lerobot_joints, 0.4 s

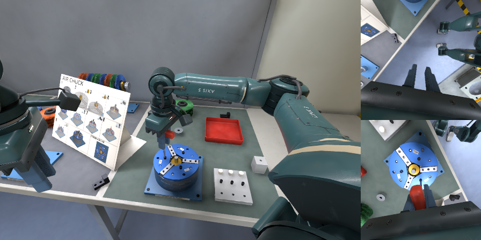R joints 85 56 -81 107 -92 94 -153, 449 -252 153, 3 2 -100, -40 91 0, 17. L joints 123 19 -106 101 -60 81 -31, 399 31 260, 0 0 -100, -96 27 0, 22. Torso joints 421. Base. Head -37 34. Camera 100 -53 517, 66 -50 -57, -60 -80 0
{"right_j1.pos": 84.7, "right_j2.pos": 56.1, "right_j3.pos": -80.6, "right_j4.pos": 107.5, "right_j5.pos": -92.1, "right_j6.pos": 93.7, "right_j7.pos": -152.9, "right_grip.pos": 16, "left_j1.pos": 123.2, "left_j2.pos": 19.3, "left_j3.pos": -106.3, "left_j4.pos": 100.9, "left_j5.pos": -60.0, "left_j6.pos": 80.8, "left_j7.pos": -30.8, "left_grip.pos": 20, "t1.pos": 421.1, "forward.pos": 0.0, "left.pos": 0.0, "turn_left.pos": 0.0, "pan.pos": -37.1, "tilt.pos": 34.5}

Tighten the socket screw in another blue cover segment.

{"right_j1.pos": 84.3, "right_j2.pos": 56.2, "right_j3.pos": -80.7, "right_j4.pos": 107.6, "right_j5.pos": -92.5, "right_j6.pos": 93.2, "right_j7.pos": -152.9, "right_grip.pos": 0, "left_j1.pos": 123.2, "left_j2.pos": 19.3, "left_j3.pos": -106.3, "left_j4.pos": 100.9, "left_j5.pos": -60.0, "left_j6.pos": 80.8, "left_j7.pos": -30.8, "left_grip.pos": 20, "t1.pos": 421.1, "forward.pos": 0.0, "left.pos": 0.0, "turn_left.pos": 0.0, "pan.pos": -37.1, "tilt.pos": 34.5}
